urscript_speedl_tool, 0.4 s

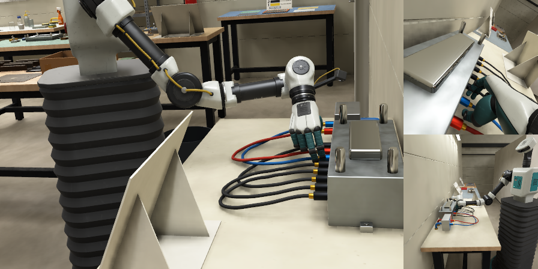R 256 464 1253, 19 98 -5, -26 0 -97, 30, tips 15 24 124, 24 69 125, 6 69 126, -10 40 66, -21 39 60. Base. Camera 521, -3 29 96, 100 9 0

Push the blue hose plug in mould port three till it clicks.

speedl(in_tool([0.001, -0.001, 0.003, 0.00, 0.00, 0.00]), a=5)
rq_move(191)
set_thumb([0.001, 0.014, -0.001])
set_index([0.000, -0.014, 0.000])
set_middle([0.000, -0.016, -0.001])
set_ring([0.000, 0.000, 0.000])
set_little([0.000, 0.000, 0.000])
set_base([0.000, 0.000, 0.000])
